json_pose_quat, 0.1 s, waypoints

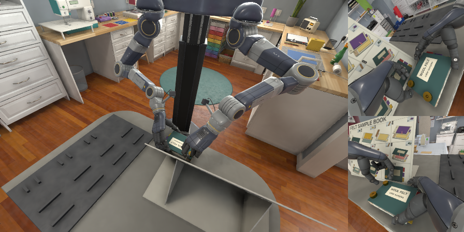R 435 -27 27, 22 66 -72, 97 -25 7, 96, tips 21 -9 124, 21 112 120, 1 102 124, -14 114 117, -28 111 98. L 504 60 56, 0 -1 -100, -59 80 0, 36, tips 15 -21 124, 24 -72 125, 7 -72 125, -9 -40 66, -22 -39 59. Base. Camera 883 -4 597, -73 -5 -69, -14 99 7
{"right": {"position": [0.435, -0.027, 0.027], "rotation": [0.204, -0.724, -0.579, -0.315], "gripper": 0.096, "thumb": [0.021, -0.009, 0.124], "index": [0.021, 0.112, 0.120], "middle": [0.001, 0.102, 0.124], "ring": [-0.014, 0.114, 0.117], "little": [-0.028, 0.111, 0.098]}, "left": {"position": [0.504, 0.060, 0.056], "rotation": [0.002, 0.313, -0.950, 0.002], "gripper": 0.036, "thumb": [0.015, -0.021, 0.124], "index": [0.024, -0.072, 0.125], "middle": [0.007, -0.072, 0.125], "ring": [-0.009, -0.040, 0.066], "little": [-0.022, -0.039, 0.059]}, "base": [0.000, 0.000, 0.000]}

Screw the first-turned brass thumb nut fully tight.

{"right": {"position": [0.435, -0.027, 0.026], "rotation": [0.203, -0.723, -0.579, -0.316], "gripper": 0.086, "thumb": [0.018, 0.000, 0.126], "index": [0.021, 0.113, 0.120], "middle": [0.002, 0.092, 0.125], "ring": [-0.012, 0.114, 0.118]}, "left": {"position": [0.504, 0.060, 0.059], "rotation": [0.002, 0.381, -0.925, -0.002], "gripper": 0.035, "index": [0.024, -0.071, 0.125], "ring": [-0.010, -0.040, 0.066], "little": [-0.021, -0.039, 0.059]}, "base": [0.000, 0.000, -0.001]}
